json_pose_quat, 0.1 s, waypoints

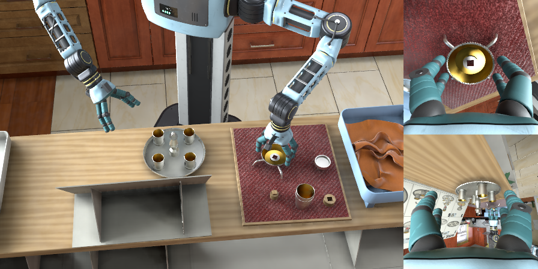R 454 -78 111, 16 69 -71, -97 22 0, 112, tips 19 -66 131, 19 66 131, -19 66 131, -19 -66 131. L 377 435 62, -1 0 -100, -19 -98 0, 90, tips 19 54 132, 19 -52 133, -19 -52 132, -19 52 133. Base. Camera 1494 602 1525, -58 -22 -78, -36 93 0
{"right": {"position": [0.454, -0.078, 0.111], "rotation": [0.301, -0.576, 0.722, 0.237], "gripper": 0.112, "thumb": [0.019, -0.066, 0.131], "index": [0.019, 0.066, 0.131], "middle": [-0.019, 0.066, 0.131], "ring": [-0.019, -0.066, 0.131]}, "left": {"position": [0.377, 0.435, 0.062], "rotation": [0.000, -0.996, 0.094, 0.003], "gripper": 0.090, "thumb": [0.019, 0.054, 0.132], "index": [0.019, -0.052, 0.133], "middle": [-0.019, -0.052, 0.132], "ring": [-0.019, 0.052, 0.133]}, "base": [0.000, 0.000, 0.000]}

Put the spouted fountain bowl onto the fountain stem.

{"right": {"position": [0.454, -0.079, 0.110], "rotation": [0.300, -0.574, 0.724, 0.237]}, "left": {"position": [0.377, 0.435, 0.052], "rotation": [0.001, -0.996, 0.087, 0.003], "gripper": 0.073, "thumb": [0.019, 0.046, 0.133], "index": [0.019, -0.041, 0.133], "middle": [-0.019, -0.040, 0.133], "ring": [-0.019, 0.041, 0.133]}}
